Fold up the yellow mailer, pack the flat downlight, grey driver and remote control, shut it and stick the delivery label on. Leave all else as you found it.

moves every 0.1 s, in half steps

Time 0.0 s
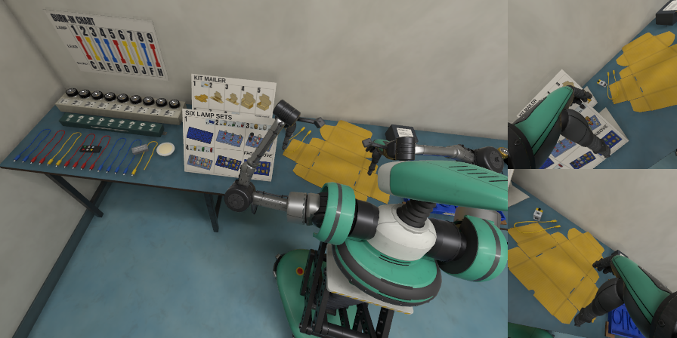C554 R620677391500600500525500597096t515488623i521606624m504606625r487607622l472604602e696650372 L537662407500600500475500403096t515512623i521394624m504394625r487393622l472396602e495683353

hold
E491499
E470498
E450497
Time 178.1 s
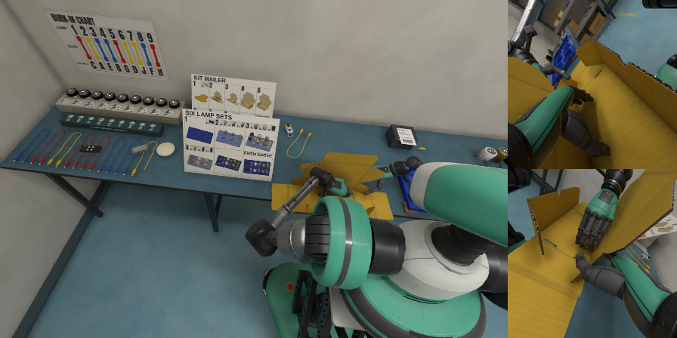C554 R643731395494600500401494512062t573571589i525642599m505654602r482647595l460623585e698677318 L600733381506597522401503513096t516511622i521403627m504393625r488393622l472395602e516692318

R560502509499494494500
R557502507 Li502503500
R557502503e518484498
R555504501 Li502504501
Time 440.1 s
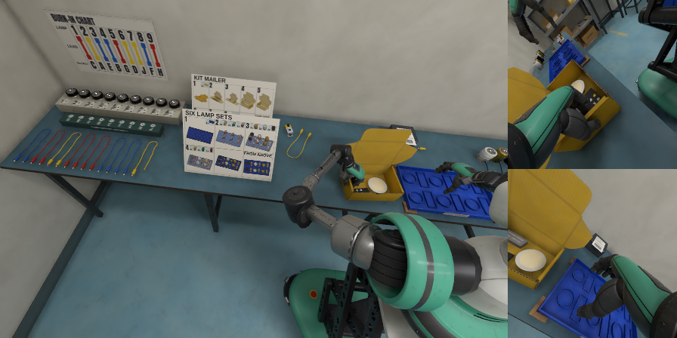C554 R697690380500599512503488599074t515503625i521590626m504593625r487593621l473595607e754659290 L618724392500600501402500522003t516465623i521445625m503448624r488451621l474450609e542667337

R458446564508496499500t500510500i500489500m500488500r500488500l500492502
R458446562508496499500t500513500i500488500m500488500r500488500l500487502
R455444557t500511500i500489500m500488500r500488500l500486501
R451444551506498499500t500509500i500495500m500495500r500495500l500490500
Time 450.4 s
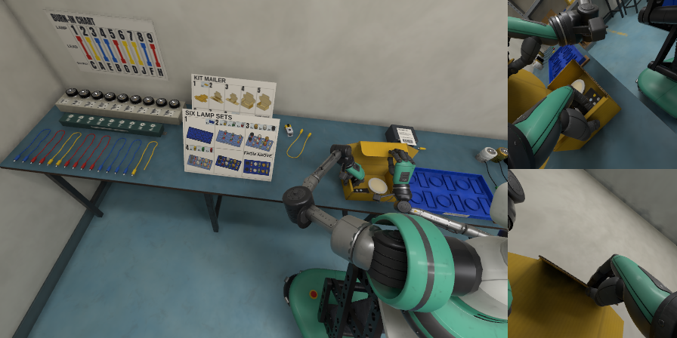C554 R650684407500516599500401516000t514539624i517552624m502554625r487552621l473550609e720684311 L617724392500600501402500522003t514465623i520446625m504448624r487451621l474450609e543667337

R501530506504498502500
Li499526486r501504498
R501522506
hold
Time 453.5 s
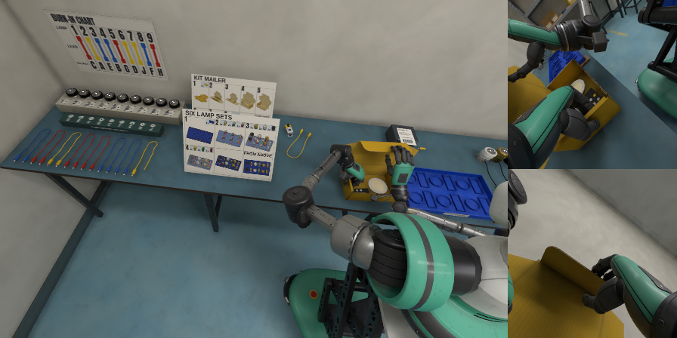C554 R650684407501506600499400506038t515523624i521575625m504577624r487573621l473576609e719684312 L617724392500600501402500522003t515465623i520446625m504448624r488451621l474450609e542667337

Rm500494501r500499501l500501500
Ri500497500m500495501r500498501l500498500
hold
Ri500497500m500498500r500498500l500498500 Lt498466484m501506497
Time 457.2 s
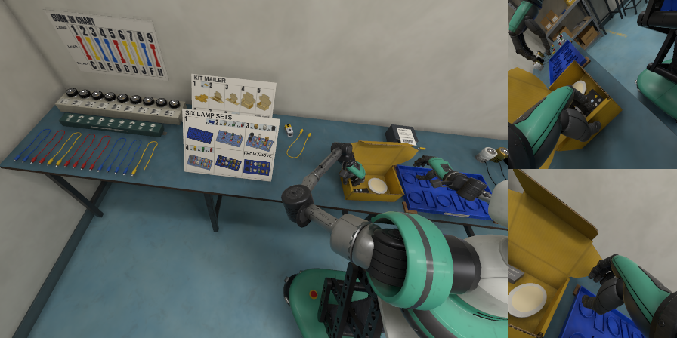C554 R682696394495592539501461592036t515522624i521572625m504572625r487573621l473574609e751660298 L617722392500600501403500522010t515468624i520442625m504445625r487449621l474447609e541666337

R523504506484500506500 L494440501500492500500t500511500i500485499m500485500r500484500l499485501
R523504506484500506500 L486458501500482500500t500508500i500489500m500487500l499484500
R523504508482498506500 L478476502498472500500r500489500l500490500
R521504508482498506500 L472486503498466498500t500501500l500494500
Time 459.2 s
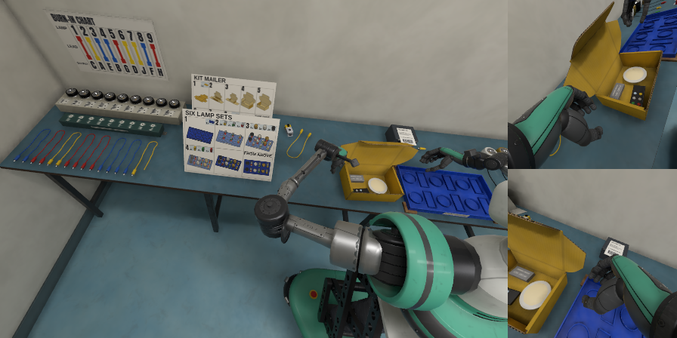C554 R697698405455589499499500600036t515522624i521572625m504572625r487573621l473574609e752654302 L597701399518598492437505422035t515479624i520429625m504429625r487428621l473426609e519654320

R508500515496500517500e497500508 L487496515488470483500
R508498515496498517500 L485496515488470483500
R510498515498498516500 L485496515490470483500
R510500515498498516500 L487496513490472483500
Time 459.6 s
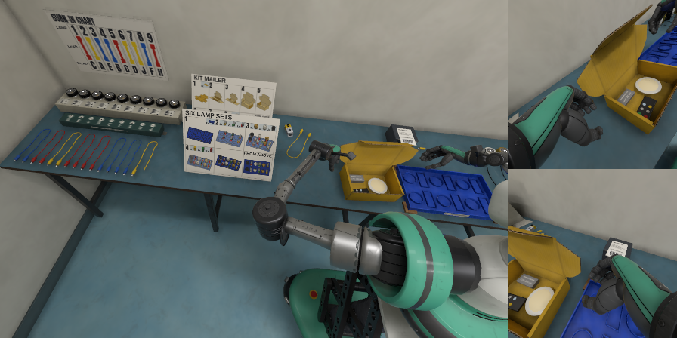C554 R698698408444583496498503600036t515522624i521572625m504572625r487573621l473574609e751655304 L594700403533594489457505410035t515479624i520429625m504429625r487428621l473426609e518653318

R507500513498500516500 L489498513490472483500
R505498514498500516500 L489498513488472483500
R503498514498500518500 L487498513488470483500
R500496516498502518500 L485496514490470483500
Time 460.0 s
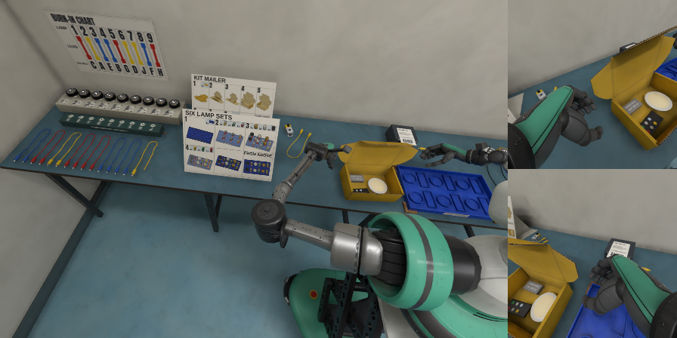C554 R699697411434575495497504600036t515522624i521572625m504572625r487573621l473574609e749658306 L593700406547588490477501403035t515479624i520429625m504429625r487428621l473426609e517653316

R497496514498502516500 L487496513490472483500
R495496515498502516500 L491496515490476481500
R497496514498504516500 L494496519492480479500
R497496514498504518500 L500494522493486473500
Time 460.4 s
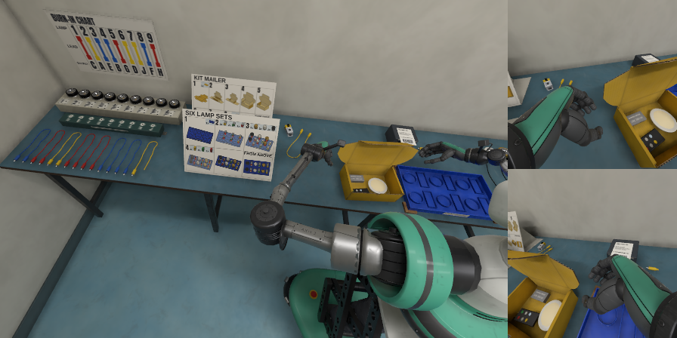C554 R698696414425566495498506600036t515522624i521572625m504572625r487573621l473574609e746660309 L591699409560580494495496400035t515479624i520429625m504429625r487428621l473426609e516654315

R497496514500502518500 L505494526495492468500
R495498515500502516500 L505494528499496466500e513520507
R495496515498504516500 L505494528498496464500
R495496515498504516500 L505496526498494464500
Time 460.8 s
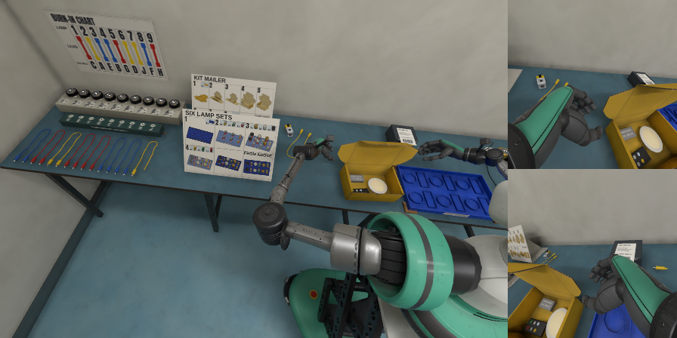C554 R697695417418558495499506600036t515522624i521572625m504572625r487573621l473574609e743663311 L592697414576565495498495400035t515479624i520429625m504429625r487428621l473426609e519658316

R495496513500502516500 L506496523497494468500
R499496508499502510500 L504496516498498480500
hold
R500498500500500500500
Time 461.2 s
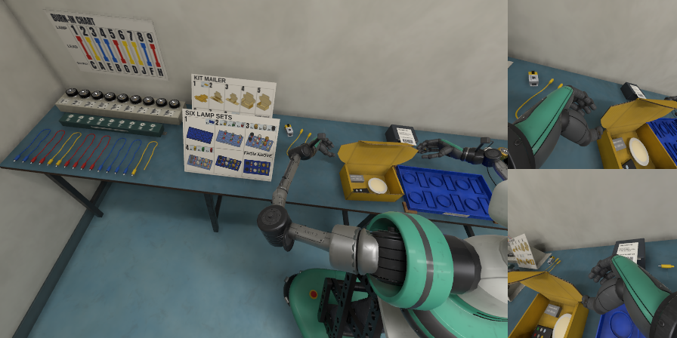C554 R696694419413550496500508600036t515522624i521572625m504572625r487573621l473574609e741665313 L594695419587550496499493400035t515479624i520429625m504429625r487428621l473426609e523663317

hold
hold
R500500500
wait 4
R500498498
hold
hold
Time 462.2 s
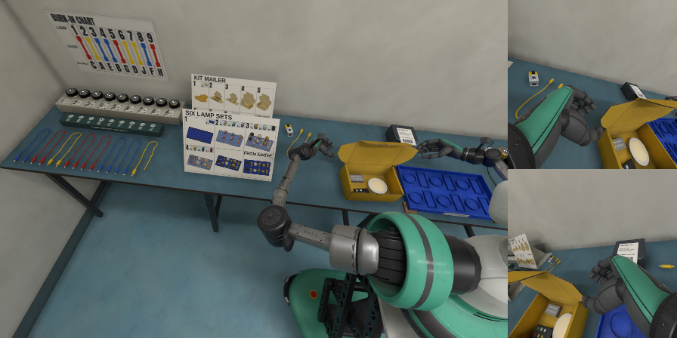C554 R696694419413550496500507600036t515522624i521572625m504572625r487573621l473574609e741664312 L594695418587550496499493400035t515479624i520429625m504429625r487428621l473426609e523663317

hold
R485500495500506500500 L513496507500498500500
R471498493500512500500 L527492513
R465500493502514500500 L535490513500498500500
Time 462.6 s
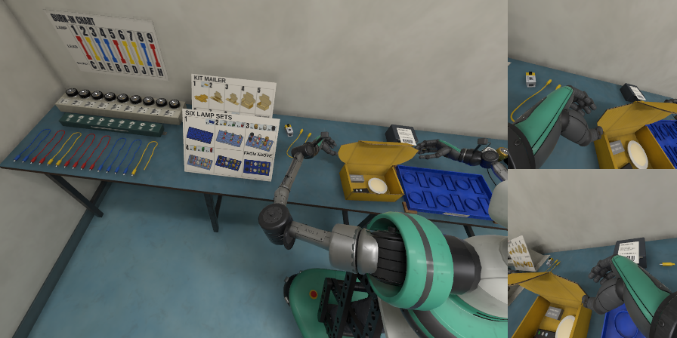C554 R692694418413550501505507600036t515522624i521572625m504572625r487573621l473574609e742665310 L597694420587550497500493400035t515479624i520429625m504429625r487428621l473426609e524664318

R465500495502514498500 L537494510500496500500
R463498496500514498500 L539496506500494500500
R466498497500514500500e513486493 L538498500500492500500
R466498497500514500500 L536498498500492500500
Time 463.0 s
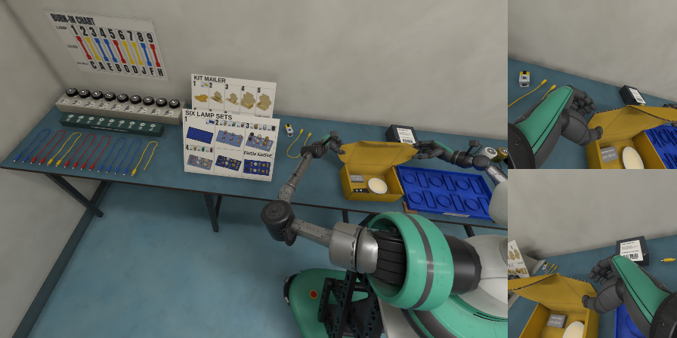C554 R685694418414551510516507599036t515522624i521572625m504572625r487573621l473574609e745663308 L605694421587550500504493400035t515479624i520429625m504429625r487428621l473426609e525664321

R468500497500514500500 L534500497500492500500
R480498500 L522498498
hold
R500498500
hold
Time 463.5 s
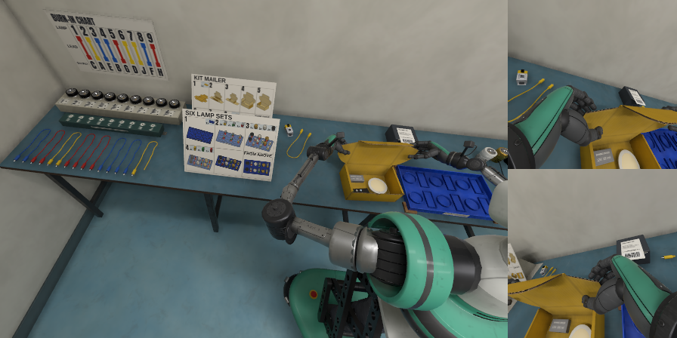C554 R681694418415551514520507598036t515522624i521572625m504572625r487573621l473575609e746662308 L609694421587550503507493400035t515479624i520429625m504429625r487428621l473426609e526664322

hold
R500500500
L500502500
hold
L500502500
hold
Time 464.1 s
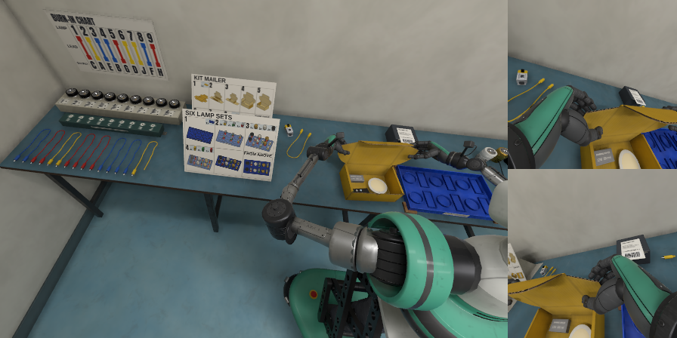C554 R681694418415551514520507598036t515522624i521572625m504572625r487573621l473575609e746662308 L609694421587550503507493401035t515479624i520429625m504429625r487428621l473426609e526664322

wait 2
Rt500506500i500496500m500495500r500495500l500495500 Lt500495500i501505500m500504500r500504500l500504500
hold
Rt500505500i500496500m500495500r500495500l500495500 Li500505500m500504500r500505500l500504500
Rt500505500i500496500m500495500r500495500l500495500 Lt500497500i500505500m500504500r500504500l500505500
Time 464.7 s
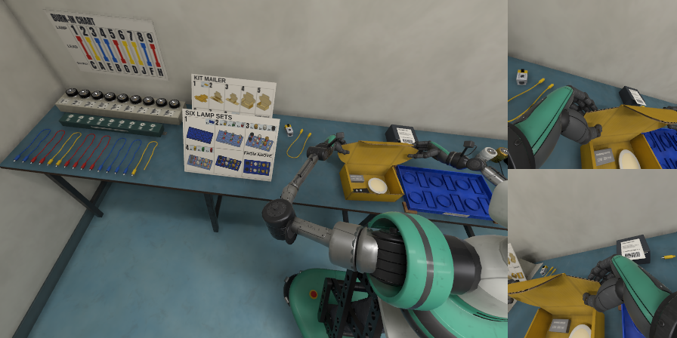C554 R681694418415551514520507598026t515527624i521568625m504567625r487568621l473570609e746662308 L609694421587550503507493401026t515474624i521433625m504432625r487432621l473430610e526664322

Rt500504500m500495500r500495500l500495500 Lt500497500i500505500m500504500r500504500l500505500
Rt500504500i500496500m500495500r500495500l500496500 Lt500497500i500505500m500504500r500504500l500505500
Rt500504500i500496500m500495500r500495500l500496500 Lt500497500i500505500m500504500r500504500l500506500
Rt500504500i500496500m500495500r500495500l500496500 Lt500497500i500505500m500504500r500504500l500506500
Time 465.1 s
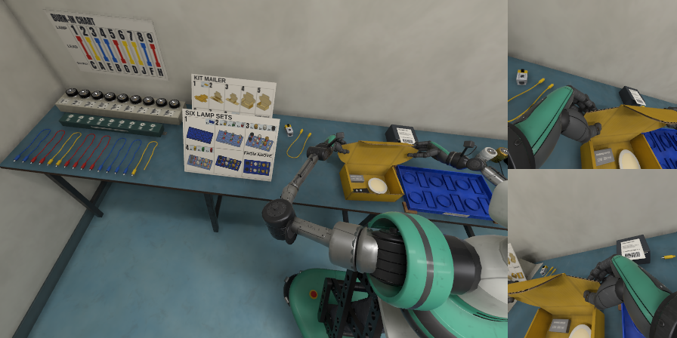C554 R681694418415551514520507598015t515532624i521563625m504561625r487561621l473564609e746662308 L609694421587550503507493400017t515471624i521440626m504438625r487437621l473437610e526664322

Rt500505500i500496500m500495500r500495500l500496500 Lt500496500i500505500m500504500r500505500l500506500
Rt500505500i500496500m500495500r500495500l500496500 Lt500496500i500506500m500504500r500505500l500506500
Rt500505500i500496500m500495500r500495500l500496500 Lt500496500i500506500m500504500r500505500l500506500
Rt500505500i500496500m500495500r500495500l500496500 Lt500496500i500505499m500505500r500505500
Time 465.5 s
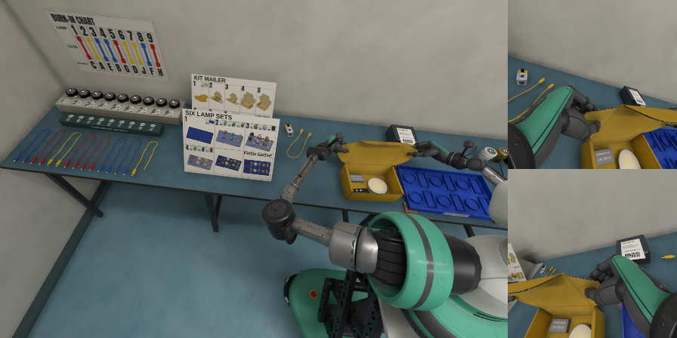C554 R681694418415551514520507598004t515538625i521558625m504554625r487555622l473559609e746662308 L609694421587550503507493400007t515466624i521447626m504443625r487443621l473445610e526664322

Rt500501500i500496500r500496500l500496500 Lt500496500m500505500r500505500
Rt500500499i500496500m500500499r501500500l500496500 Lt500496500i500501500m500505500r500504500
Ri500495500 Lt500496498i499503499m500500499r500505500l500504500
Rt500504499i500498500m500499499r500499499l500497500 Lt502485494i499509496m500502498r501504499
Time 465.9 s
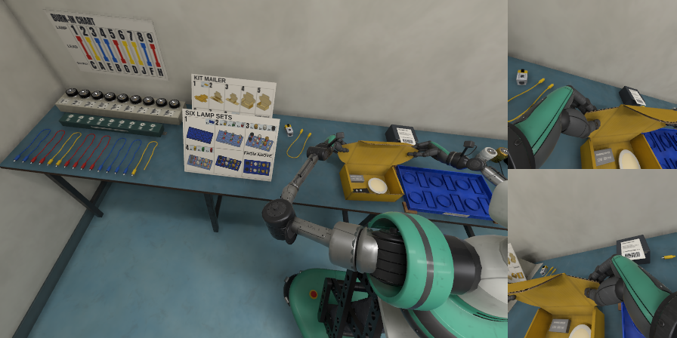C554 R681694418415551514520507598002t515537625i521554625m504553625r488553622l473554609e746662308 L609694421587550503507493400001t515464625i521448626m504448625r487448622l473447610e526664322

Rt501515496i500496498m500495499l500496500 Lt503474488i498515493m501505496r501504498
Rt503526490i500490495m500492497r500497499 Lt504471487i499515493m501506497r501505498l500502499
Rt504531485i499485492m500490495r501496498 Li500516493r501504498
Rt503530485r501495498 Li503517492l501501499
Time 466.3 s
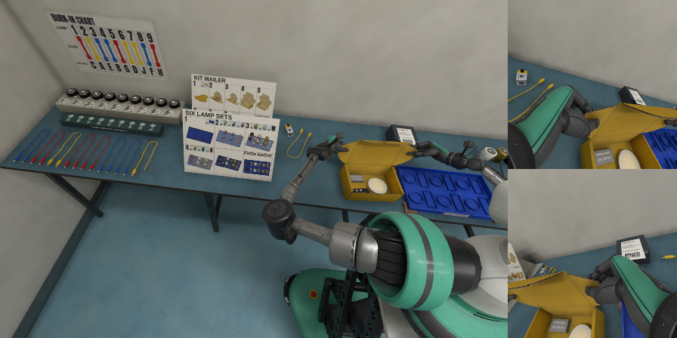C554 R681694418415551514520507598000t516541624i521553625m504553626r487553621l473551609e746662308 L609694421587550503507493400000t515462623i517449625m505449623r487450622l472450609e526664322

Ri499484493m501489495
Ri500484493r500497499l500499500 Lt502474488i499517492
hold
hold
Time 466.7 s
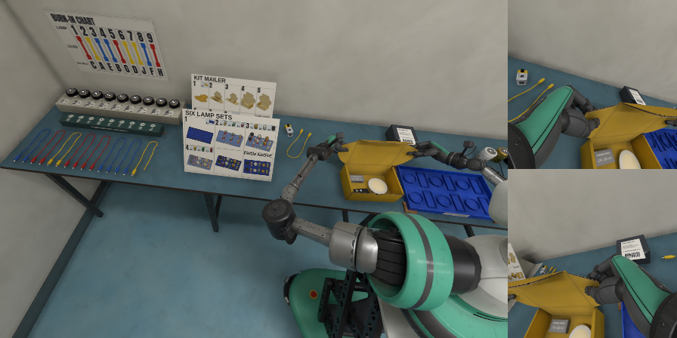C554 R681694418415551514520507598000t516541624i524553625m502552626r487552621l473550609e746662308 L609694421587550503507493400000t516461623i521449625m505449623r488450621l473451609e526664322

hold
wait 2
L500496500
hold
Rt502530485i496484492m502489494r501497499l501499500
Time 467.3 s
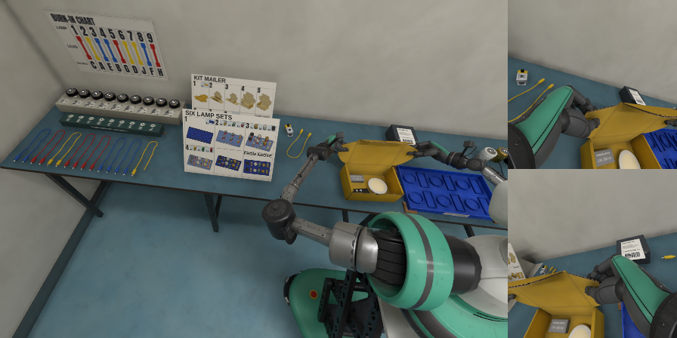C554 R681694418415551514520507598000t516541624i523553625m502552626r487552621l472549609e746662308 L609694421587550503507493400000t516462624i521449625m505449623r488450621l473451609e526664322

hold
hold
hold
R500500496500506498500m504488493 L499500494500492502500
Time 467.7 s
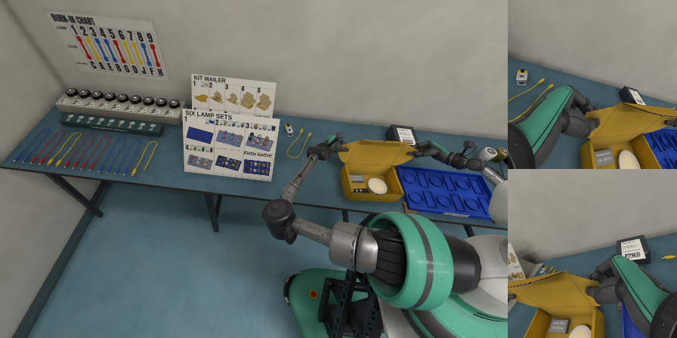C554 R681694418415551514520507598000t515541624i520553625m501552625r488551621l472549609e746662308 L609694421587550503507493400000t516461624i521449625m505449623r488450621l473451609e526664322

R499500494500512498500 L501500490500482502500
R499500492498514498500i499485493m501489494 L503498488500480502500
R499498492498514500500t501530485m496491495 L505496489500480502500
R499500494500514500500 L505496491500480502500
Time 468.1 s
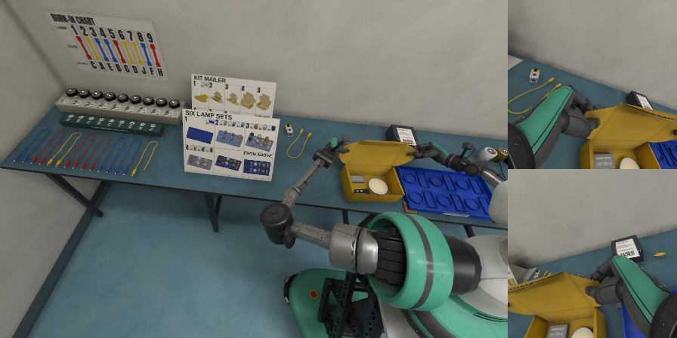C554 R681694417418552523530506595000t515541624i518553625m504552626r488551621l472549609e748660306 L609694420584552516522494403000t516462624i521449625m505449623r488450621l473451609e525664319

R499500494500514500500m500489494 L503498492500478502500e508526481
R497502494498514500500 L501500492498478500500
R497502494498514500500e499512490 L503500494498478500500
R497502494500514500500 L503498494500478502500
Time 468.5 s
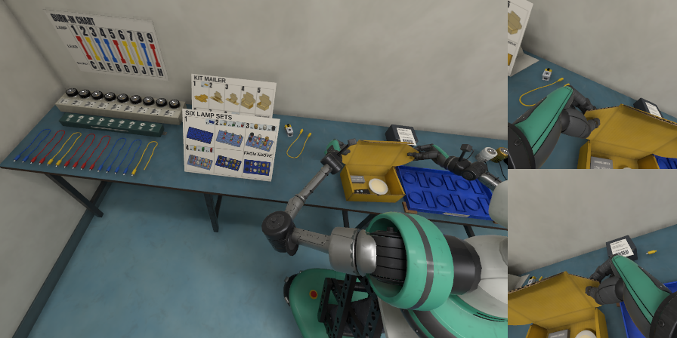C554 R681694416420552530538506592000t515541624i518553625m506552625r488551621l472549609e748662303 L609694419581552527535494407000t516462624i521450625m505449624r488449622l472450609e527670315

R497502494500514498500 L505498491500480502500
R495502492498516498500 L505498491500480502500t501474487i498516492l502501500
R495502492498518500500 L505500491500480500500
R495502492500520500500 L505500491500480500500
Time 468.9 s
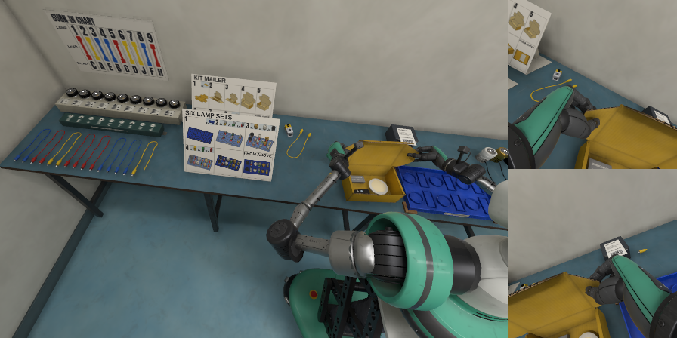C554 R680693415425553540550506586000t515541624i518553624m507552625r488552621l472550610e746667301 L610694417575553540550495413000t516462623i521450625m505449624r488449622l472449610e531677312

R495502492500520500500 L505500493498480500500
R495502492498520500500 L505500493498480500500
R495502492498520500500 L507500493500480500500t501474488l503502499
R495502492500520500500 L505500493500480502500
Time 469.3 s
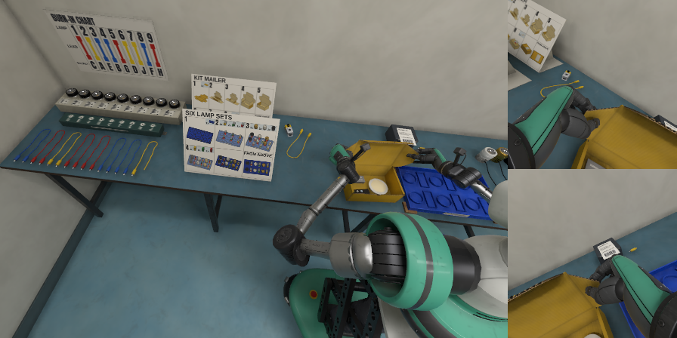C554 R680693414432554550562505579000t515540624i518553624m507552625r488552621l472550610e742673298 L610693416568554550562495421000t515462623i521450625m505449624r488449622l472449610e537683310

R495502494500520500500 L505500493500482502500
R495502494498518500500t503530485i501487494l501498499e482520498 L507500493500484500500
R495502494498516500500 L507500493498484500500
R493502495500514500500 L507500493498486500500
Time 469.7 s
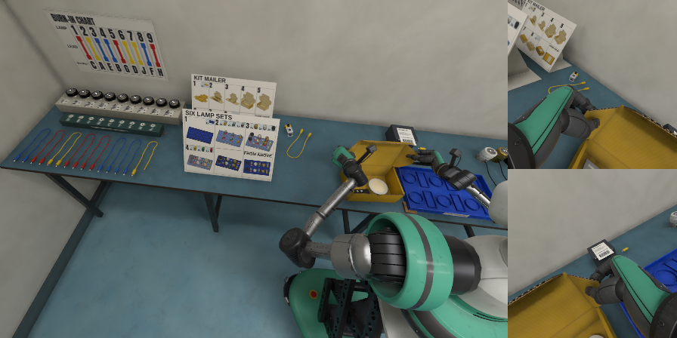C554 R679693413439555557570504571000t515540624i519553624m507552625r488552621l472550609e739677298 L611693415561555557570496429000t515462623i521450625m505449624r488449622l472449610e543687309

R493502495500514502500 L507500493500488500500
R493502493498514502500m498488493 L507500491500486500500
R493502493498512500500 L509498493500488498500
R496502496500508500500 L508498495500492498500
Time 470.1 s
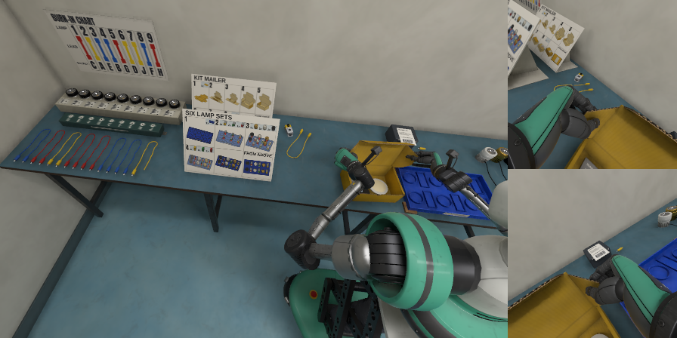C554 R678693412444555563576504565000t514540624i519553624m501552625r488551621l472549609e735681297 L612693414556555562576496435000t515462623i521450625m505449624r488449622l473449610e547690308

Rm503489494l502498499 L504500500
hold
hold
hold
R496504498498504502500 L504500498500496500500
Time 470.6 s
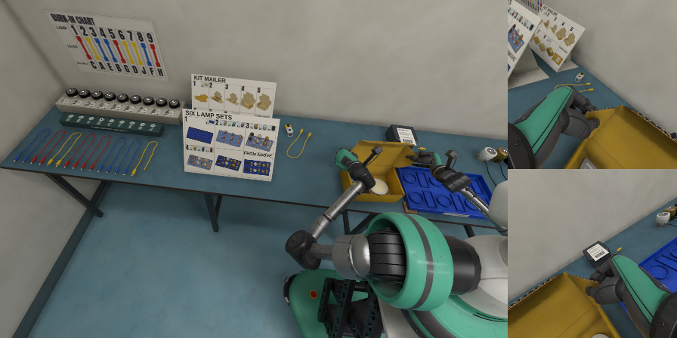C554 R678693412445555563577504564000t515540624i519553624m504552625r488551621l472549609e734681297 L612693414555555563577496436000t515462623i521450625m505449624r488449622l473449609e548691308

R494504497498508502500 L506500495500494500500
R492506497498508502500 L508500495500492500500
R492506497498508500500 L510500495500492500500e514504503
R491506495498508500500 L510502495500492498500
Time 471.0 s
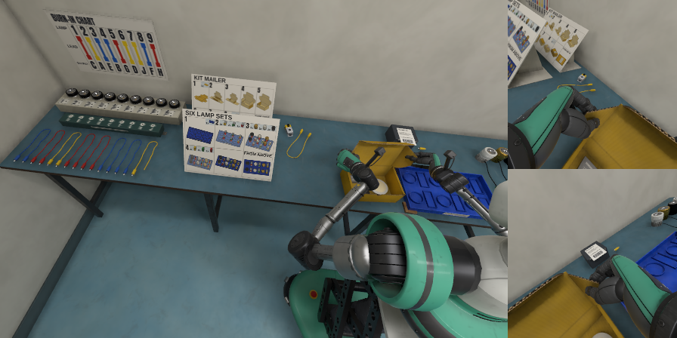C554 R677693411448555565580504560000t515540624i519553624m504552625r488551621l473549609e732683298 L613693413552555565579497439000t515461623i521450625m505449624r488449621l473450609e551692308

R490508497498508502500 L510502497500492498500
R490508497498508502500 L510502497500492500500
R490506497498506500500t503529486m501488493r500498499l500499500 L512500497500494500500
R488506499500506500500 L512500497498494500500
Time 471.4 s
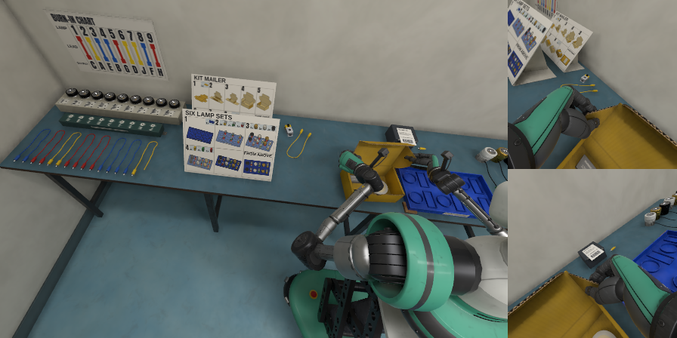C554 R676693410452555568583504555000t516541624i519553624m506552625r488551621l473548609e729685298 L614693412548555568583497444000t515461623i521449625m505449623r488450621l474451609e554693308

R488504499500506500500 L512498499498494500500t502475489l499500500
R488504499498506502500t501529486i501488495m497487493l500501500 L512498499500494500500
R488504499498504502500 L512500497500496500500
R488504499500502500500 L508500497500498500500
